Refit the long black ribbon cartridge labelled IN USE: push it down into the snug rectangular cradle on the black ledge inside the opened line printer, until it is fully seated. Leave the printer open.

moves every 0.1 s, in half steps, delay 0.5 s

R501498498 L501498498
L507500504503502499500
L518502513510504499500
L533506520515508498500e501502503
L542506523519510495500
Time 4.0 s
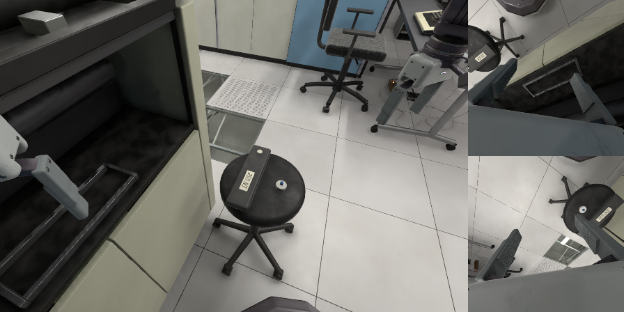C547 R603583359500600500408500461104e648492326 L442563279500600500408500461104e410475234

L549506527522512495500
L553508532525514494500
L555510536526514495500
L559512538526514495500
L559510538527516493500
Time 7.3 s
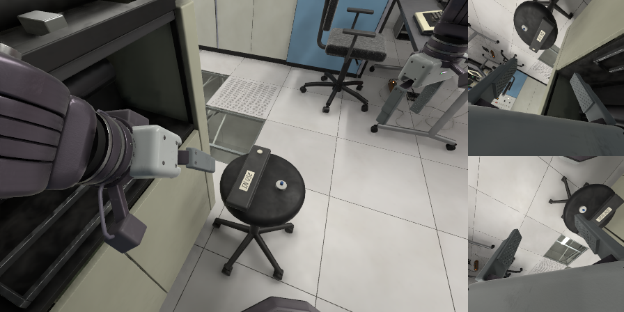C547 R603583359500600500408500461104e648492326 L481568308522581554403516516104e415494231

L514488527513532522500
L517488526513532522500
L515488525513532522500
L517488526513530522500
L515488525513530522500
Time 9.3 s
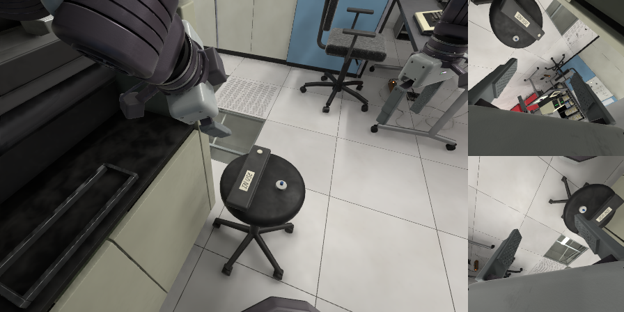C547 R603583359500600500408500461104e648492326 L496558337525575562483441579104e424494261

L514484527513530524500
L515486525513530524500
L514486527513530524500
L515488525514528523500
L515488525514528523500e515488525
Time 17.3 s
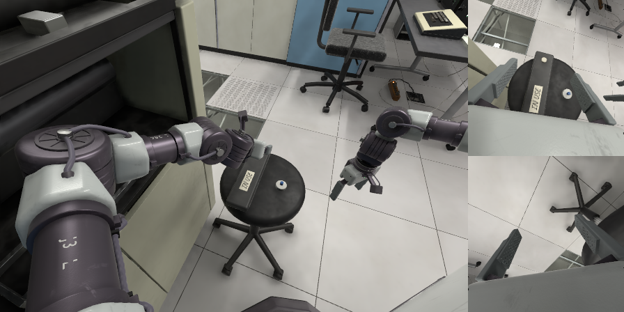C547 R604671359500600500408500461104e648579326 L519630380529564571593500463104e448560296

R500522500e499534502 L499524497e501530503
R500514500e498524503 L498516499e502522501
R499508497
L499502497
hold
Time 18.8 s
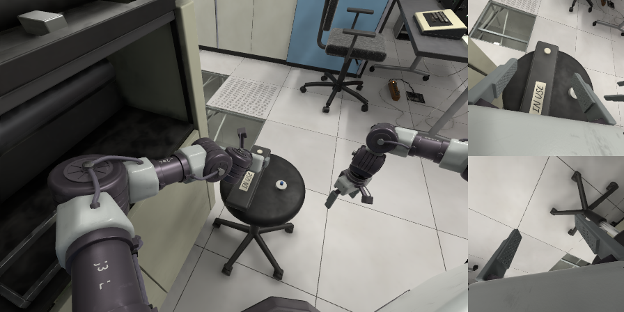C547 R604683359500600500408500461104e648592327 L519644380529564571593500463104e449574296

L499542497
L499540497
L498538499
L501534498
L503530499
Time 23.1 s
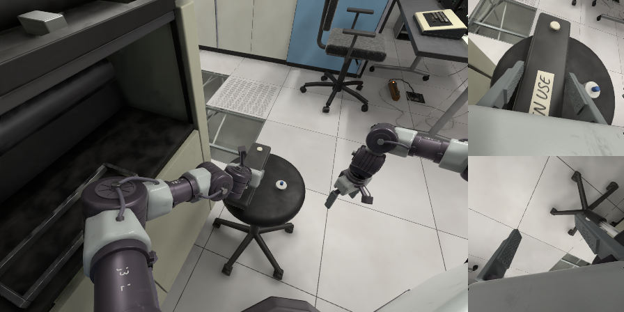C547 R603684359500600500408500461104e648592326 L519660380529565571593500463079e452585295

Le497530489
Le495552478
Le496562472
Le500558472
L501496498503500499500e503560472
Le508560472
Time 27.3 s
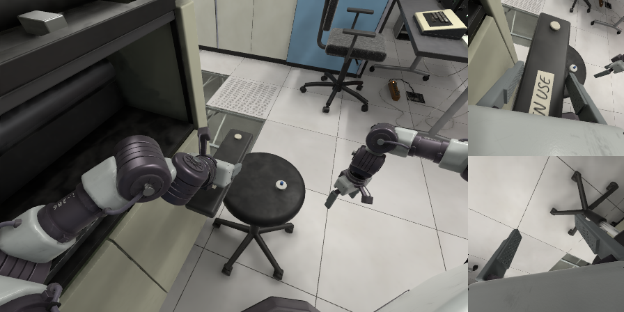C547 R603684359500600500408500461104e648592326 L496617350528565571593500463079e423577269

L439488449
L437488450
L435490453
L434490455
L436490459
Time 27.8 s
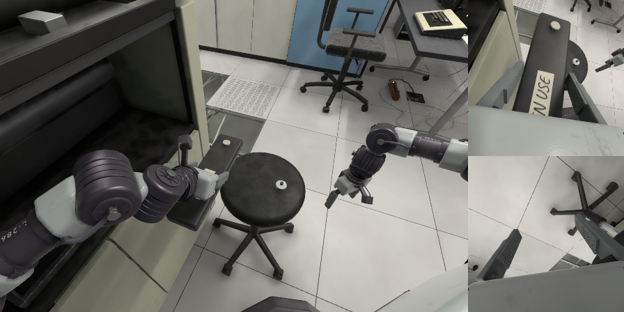C547 R603683359500600500408500461104e648592326 L485614340528565571593500463079e415575254

L435490461
L435492465
L433494469
L430494469
L428496468
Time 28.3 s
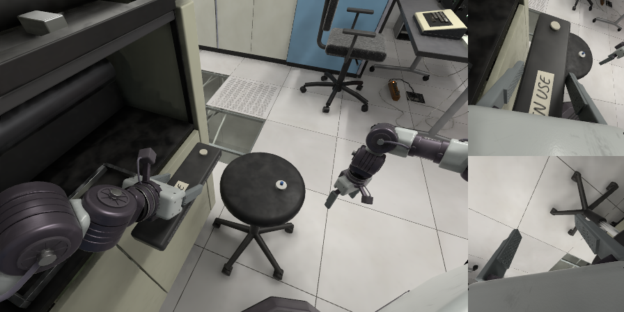C547 R603683359500600500408500461104e648592326 L469612328529565571593500463079e409572232

L427498470
L427500474500498500500
L426500479
L421496476
L416494468
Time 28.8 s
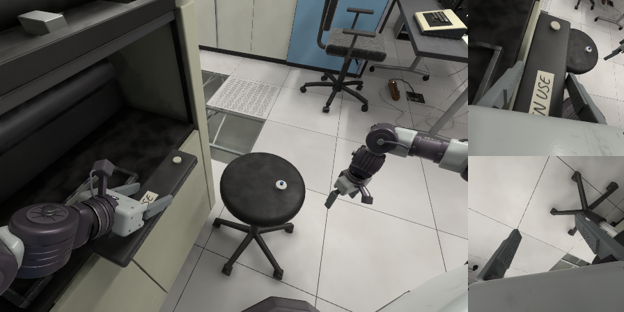C547 R603683359500600500408500461104e648592327 L452611321529565571593500463079e409568213

R500492493 L499494490502500501500
hold
L495496492
hold
hold
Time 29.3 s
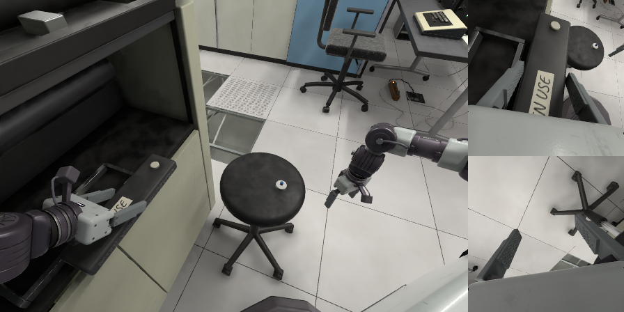C547 R603684360500600499408500461104e648592326 L442612318529565570593499462079e410565206

L501496498
L507496504
L510496506
L508498510
L504500509
L497500501
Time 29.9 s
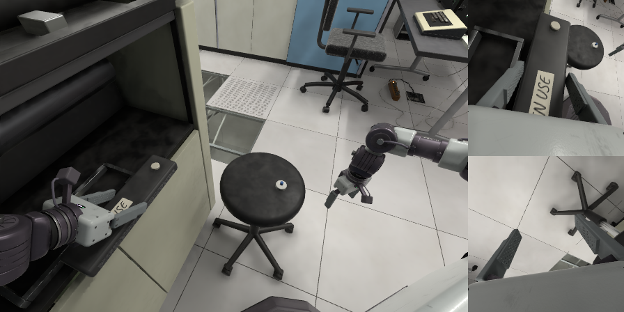C547 R604684360500600499408500461104e648592326 L442612318529565570592499462079e410565205

L501498503
L508496510
L513496522
L513496524
L508498521501498498500
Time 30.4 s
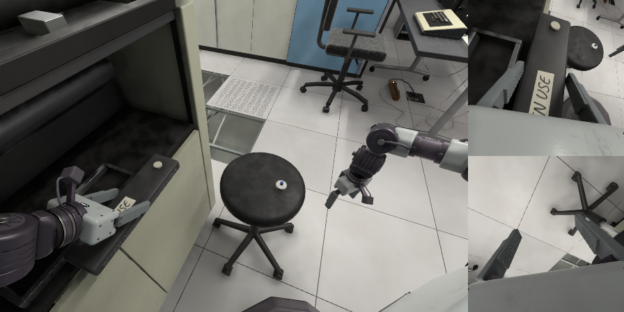C547 R603683359500600500408500461104e648592326 L444612319529565570593499462079e409567209

L507496516
L505496508
L503496502502500501500
hold
hold
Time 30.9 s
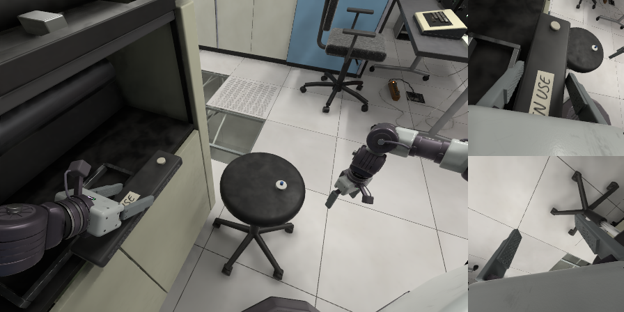C547 R604683359500600500408500461104e648592326 L446612324529565570593499462079e409569214

hold
hold
Le502520508
Le504534509
Le505544510
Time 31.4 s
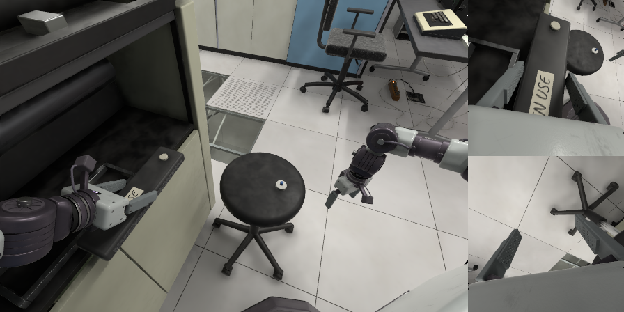C547 R604683359500600500408500461104e648592326 L446612325529564571593500463079e408569216

Le506540513
Le509546517
Le511552521
Le513554522
Le515556525
Le517558529
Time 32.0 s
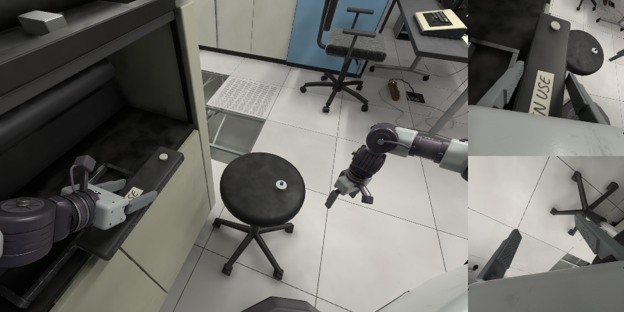C547 R604683359500600500408500461104e648592326 L446612325529564571593500463079e409576217

Le520560536
Le525562543
Le523550540
hold
hold
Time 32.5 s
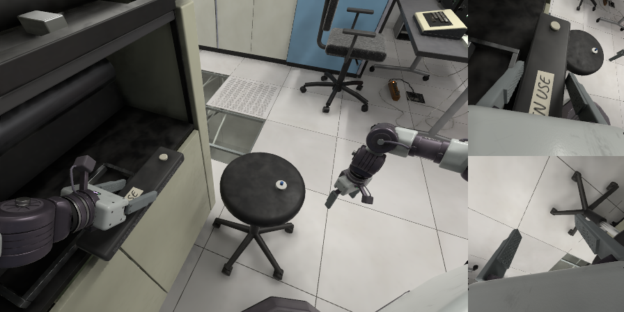C547 R604683359500600500408500461104e648592326 L446612325529564571593500463079e412589221

hold
hold
R501496498 L501498498
R501492498e497496501 Le505502503
R501486498e497490501
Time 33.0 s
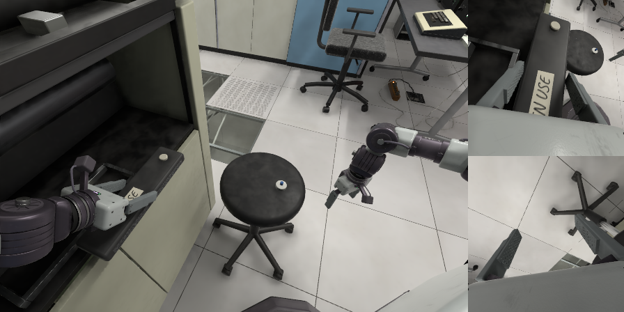C547 R604683359500600500408500461104e648592326 L446612325529564571593500463079e416598227

R501482498e496484502 Le507496497
R501478498e496480502 Le506492494
R500472500e496474502 Le509490494
R500468500e496470502 Le510488492
R498464499e496466502 Le512488491
R499462497e497464501 Le513486489
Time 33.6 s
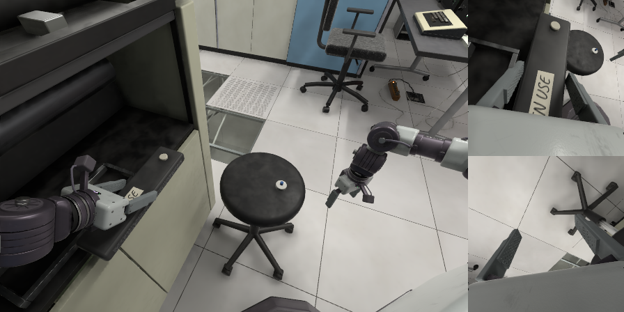C547 R604681359500600500408500461104e648590326 L446612325529564571593500463079e417598227

R501458498e497460501 Le514484488
R501456498e497458501 L499500497e514482488
R501452498e496456502 Le516482489
R501450498e496456502 Le516480489
R500450500e499454502 L501498498e518480490
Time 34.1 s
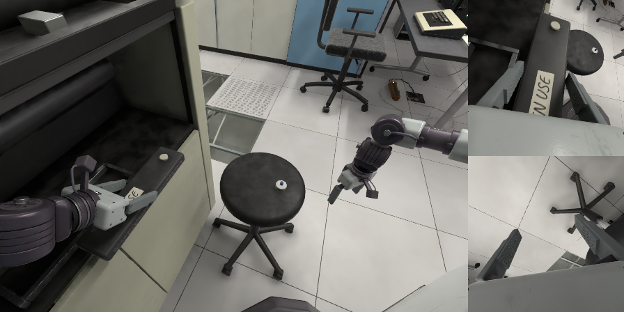C547 R604673359500600500408500461104e648582326 L446612325529564571593499463079e419595224

R501450498e499454502 Le517478491
R501450498e498454503 Le517478491
R501448498e499454502 Le517478491
R501450498e496456502 Le517478491
R499452497e496458502 Le516478493
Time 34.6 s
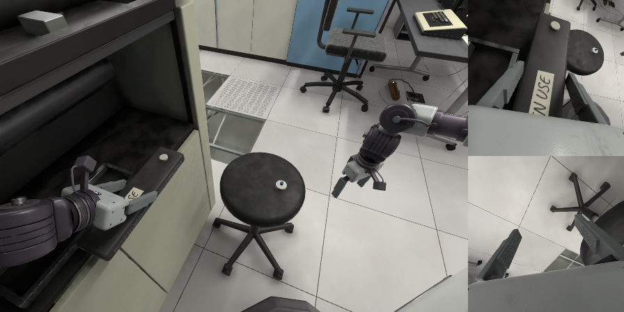C547 R604662359500600500408500461104e648571326 L446613325529564571593500463079e423590221

R499458497e496460502 Le518478494
R500458500e496458502 Le518476494
R501462498e495460501 L499496497e518474494
R501464498e495460501 Le516474496
R501468498e495466501 Le515478498
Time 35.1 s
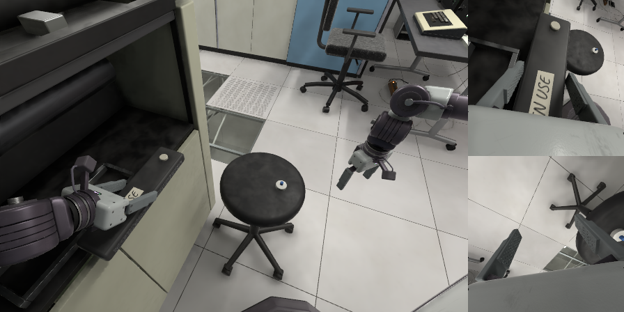C547 R604650359500600500408500461104e648560326 L446613326529564571593500463079e427585218

R500472500e497474501 Le512482500
R498476499e497480501 L501496498e509486501
R499482497e497484501 Le506490501
R501486498e497490501
R501490498e497496501
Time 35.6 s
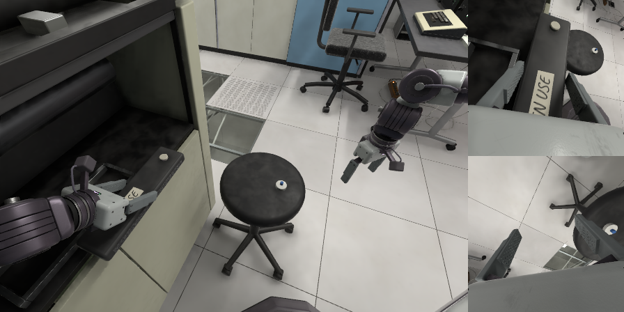C547 R604641359500600500408500461104e648550326 L446613325529564571593500463079e431579216

Re496498502
hold
hold
hold
Le506508509
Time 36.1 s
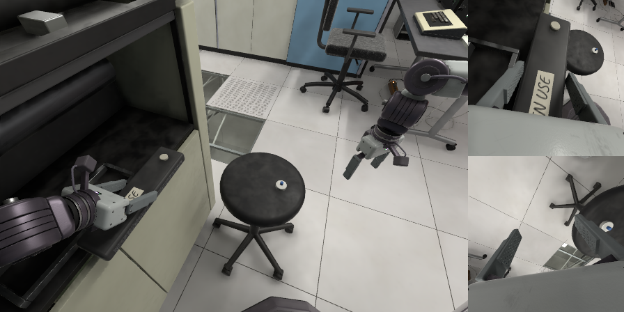C547 R604637359500600500408500461104e648546326 L446612326529564571593500463079e433576216

Le521524515
Le535536523
Le541540529
Le536532529
hold
hold
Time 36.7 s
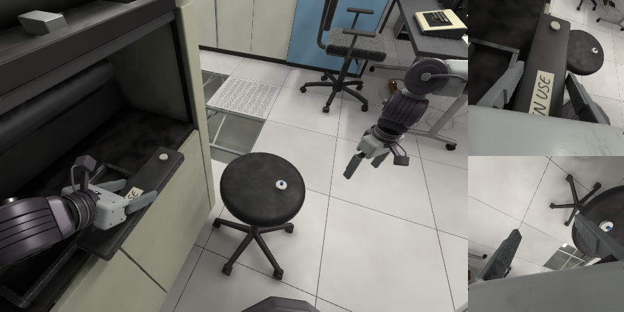C547 R604637359500600500408500461104e648546326 L446612325529564571593500463079e435578216

hold
L496498495
L490498494e487490494
L484498492e480484490
L480498490e477480488
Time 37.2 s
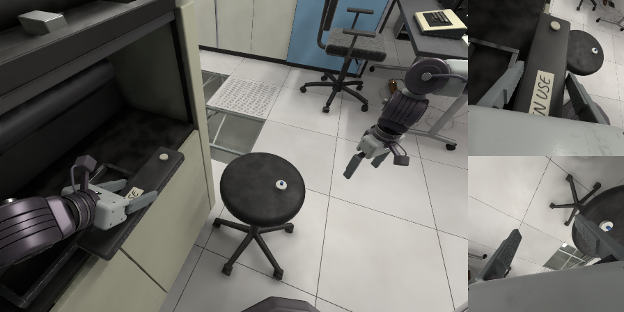C547 R604637359500600500408500461104e648546326 L446612326529564571593500463079e441584221

L476498490e474476484
L472498488e471472482
L466498487e475474487
L463500484
L463500487
L464498490
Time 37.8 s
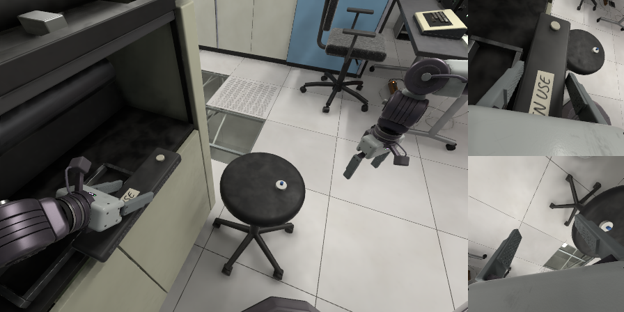C547 R604637359500600500408500461104e648546326 L443613324529564571593500463079e437581218

L464498490
L463498487
L463498484
L461498483
L462496486
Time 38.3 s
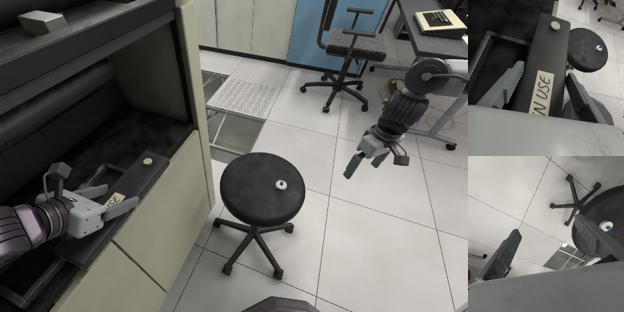C547 R604637359500600500408500461104e648546326 L435613322529564571593499463079e433576215

L463494487
L465494488
L465498488499498502500
L465498488e479474499
L465498488e479472499
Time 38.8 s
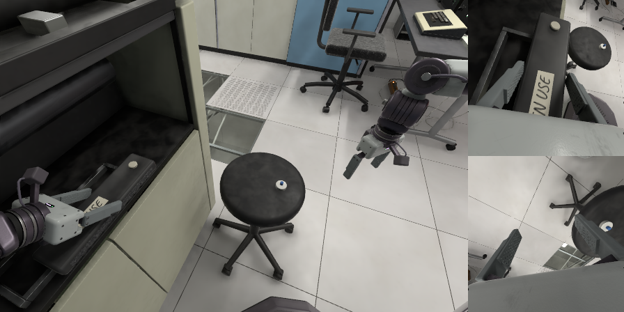C547 R604637359500600500408500461104e648546326 L425613319529564571593499463079e429572214

L466496487
L471496487
L475496487
L478496489
L484496492
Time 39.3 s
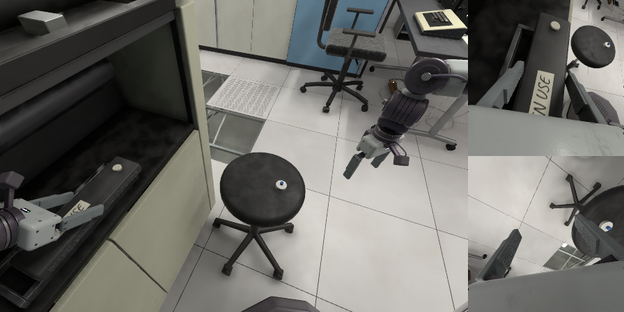C547 R604637359500600500408500461104e648546326 L416613316528565571593500463079e425566213

L489496496
hold
hold
hold
L501498498
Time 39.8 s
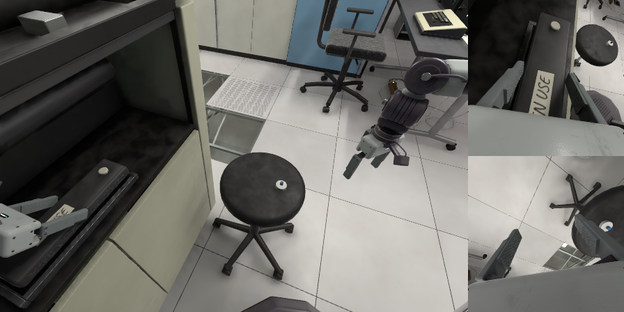C547 R604637359500600500408500461104e648546326 L409613314528565571593500463079e423563213

hold
L501500498501502498500
L499504497
L499508497
L499508497
L501506498
L501504498
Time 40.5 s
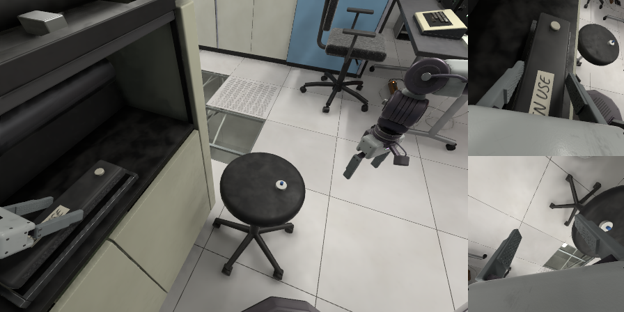C547 R604637359500600500408500461104e648546326 L408613314528565571593500463079e423563214

L501504498
L501504498
L502504497
L504504498
L504506498
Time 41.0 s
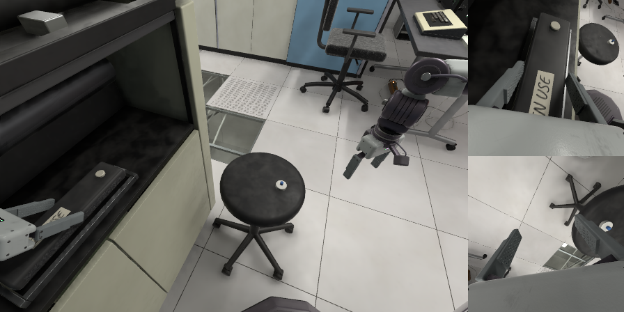C547 R604637359500600500408500461104e648546326 L408615313529564571593499463079e423563214

L501506498
L501506498
L501504498
L501504498
L499504497
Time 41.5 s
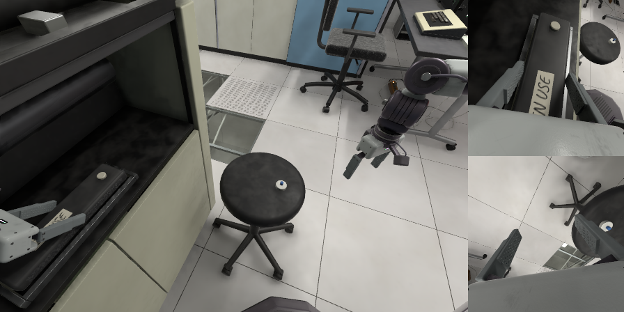C547 R604637359500600500408500461104e648546326 L408617313529564571593499463079e423564215

L501504498
L501504498
L501504498
L501504498
L501504498
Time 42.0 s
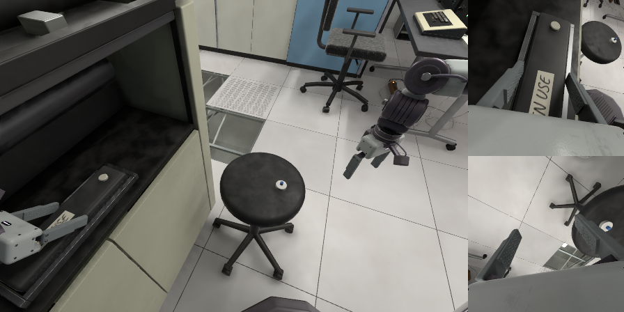C547 R604637359500600500408500461104e648546326 L408619313529565571593499463079e423564215

hold
L501498498500500500500
hold
hold
hold
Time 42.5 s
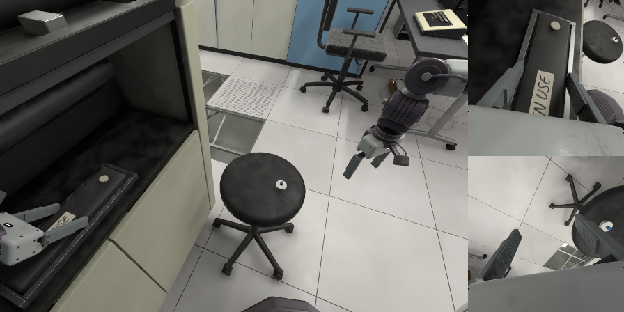C547 R604637359500600500408500461104e648546326 L408620313529564571593500463079e424565215

hold
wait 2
L504504498
L504510498
L504514498
L502520497
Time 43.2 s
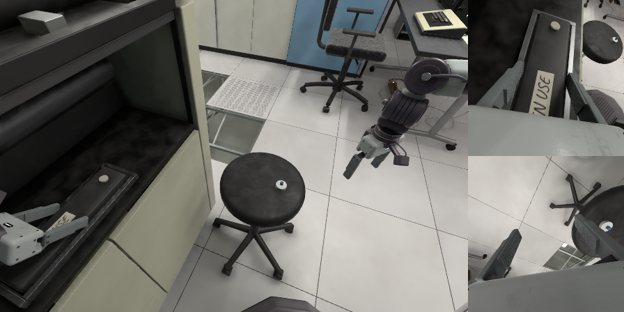C547 R604637359500600500408500461104e648546326 L408620313529564571593500463079e424565215

L502522497
hold
L504524498
hold
L504526498
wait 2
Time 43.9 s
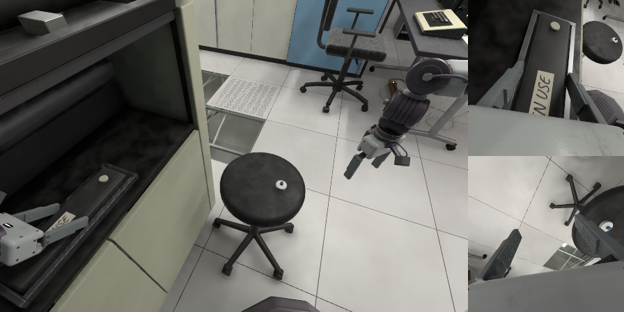C547 R604637359500600500408500461104e648546326 L408620313529564572593500463079e424564216

L502524497
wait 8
L504528498
L504532498
L502534497
L502536497
hold
L502538497
hold
hold
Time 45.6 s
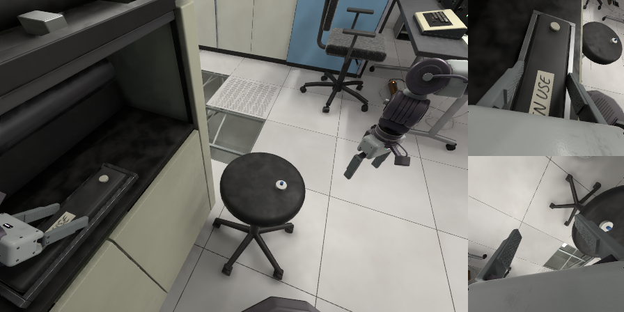C547 R604637359500600500408500461104e648546327 L408620313529563572593500463079e424565216

hold
L502540497
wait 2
L498518499497500501500
L502530497495500501500
L504532498
L505530496
L505528496
L504526498
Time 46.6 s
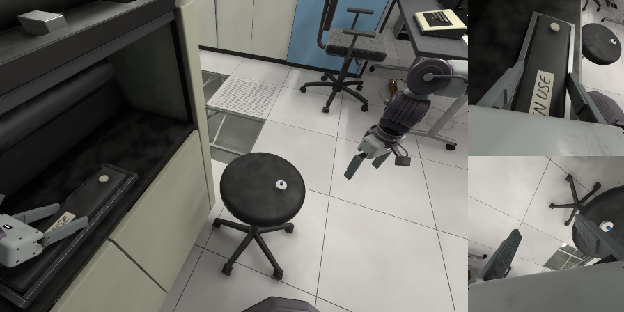C547 R604637359500600500408500461104e648546327 L408620313529562573593500463079e424565216

hold
hold
L504522498
L503518495
L502512497
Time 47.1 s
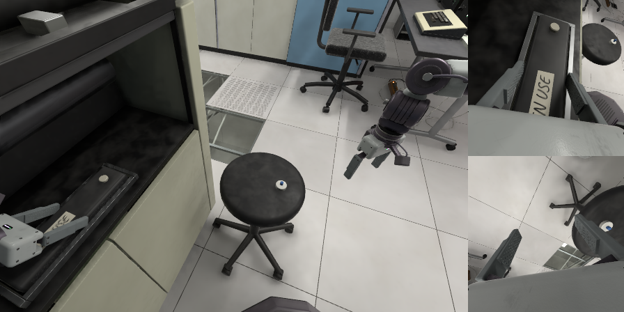C547 R604637359500600500408500461104e648546327 L408620314529562573593500463079e424565216

L502508497
L502504497
L502500497
L502498497
hold
hold
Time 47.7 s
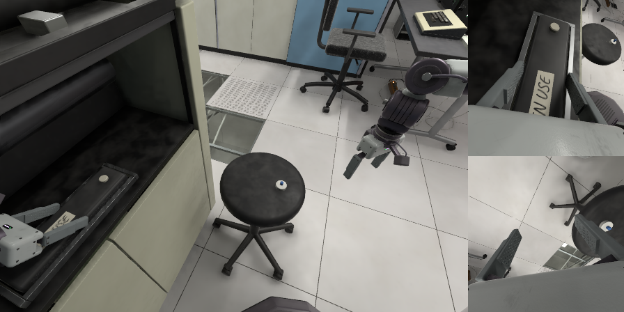C547 R604637359500600500408500461104e648546326 L408620314529562573593500463079e424565215

L502500497
hold
L502498497
L502494497
L501492498
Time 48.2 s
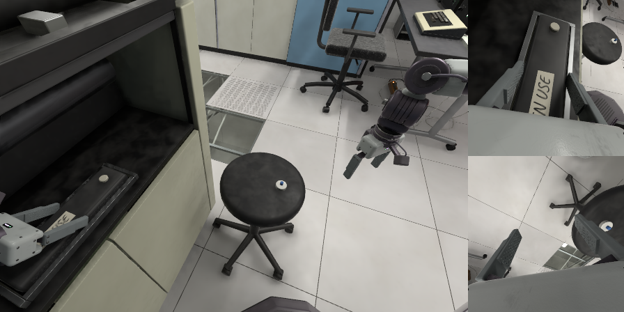C547 R604637359500600500408500461104e648546326 L408620314529563572593500463079e424564215

L501490498
L502486501
L503484499503500499500
L501484498
L502486497503500499500
L501488498
L504490498
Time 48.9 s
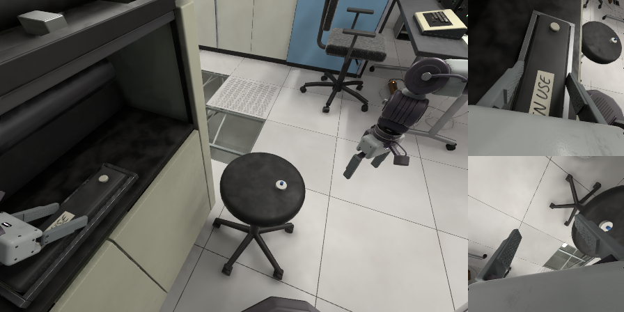C547 R604637359500600500408500461104e648546326 L408619313529564571593499463079e423564215

hold
hold
L501496498
hold
hold
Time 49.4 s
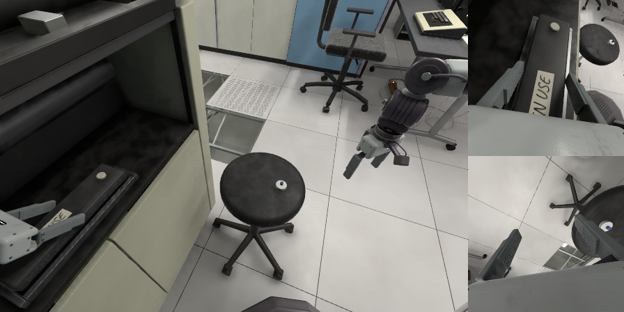C547 R604637359500600500408500461104e648546326 L408616313529563572593499463079e423563214

hold
hold
L504498498
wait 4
L503498499503500499500
L502498501
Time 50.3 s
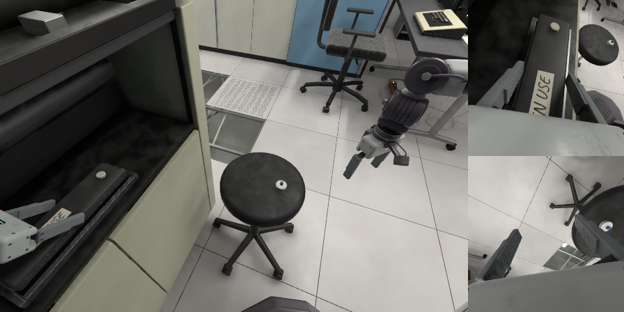C547 R604637359500600500408500461104e648546326 L408616313529563572593499463079e423563213

L502502501503500499500
L500502500
L501504498
L501504498
L501504498
L500504500
L500504500
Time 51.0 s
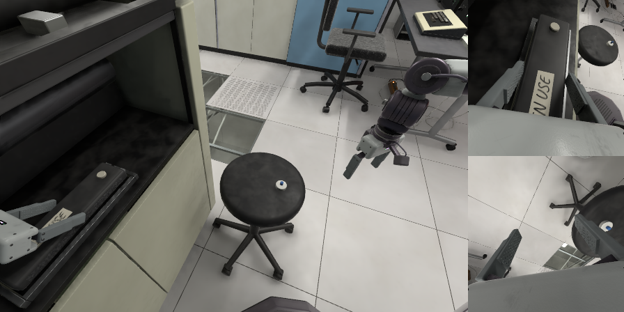C547 R604637359500600500408500461104e648546326 L408616314530562573593500463079e423564214

L503506499
L504506498
L502504497
L501504498
L501504498
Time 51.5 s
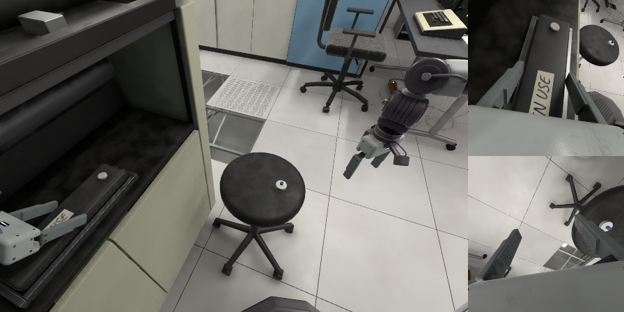C547 R604637359500600500408500461104e648546326 L408618314530562573593500463079e423564214

L501504498
L501502498
L501502498
hold
hold
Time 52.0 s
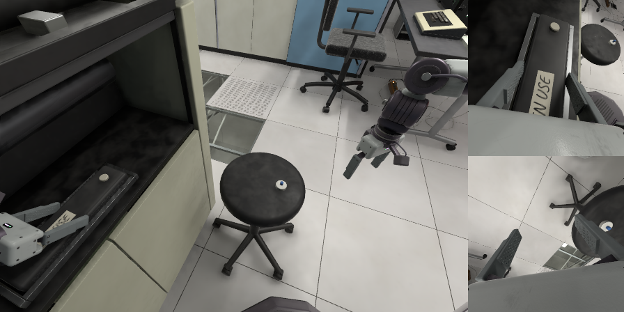C547 R604637359500600500408500461104e648546326 L408620314530562573593500463079e424565215

L501504498
L502508497
L502514497
L502520497500500500500
L502524497
L502530497497500501500
L502534497
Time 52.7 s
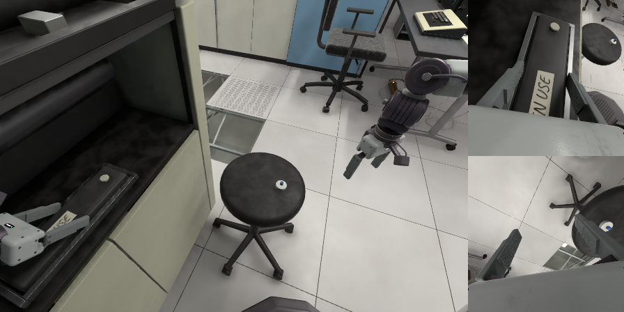C547 R604637359500600500408500461104e648546326 L408620314529562573593500463079e424564215

L502536497
L503538495495500501500
hold
hold
hold
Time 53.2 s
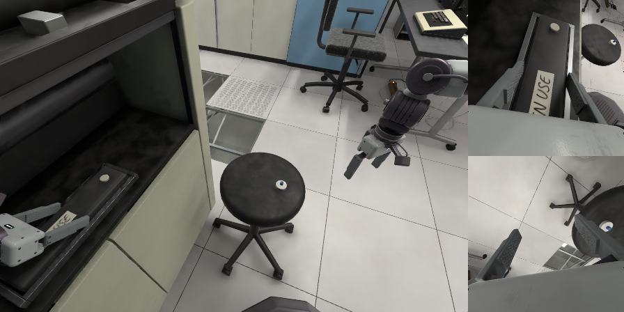C547 R604637359500600500408500461104e648546326 L408620314530561573593500463079e424564216

hold
L502532497
L502526497495500501500
L504518498497500501500
L503512499
L503506499498500499500
L503502499500500500500e504506505
L503500499
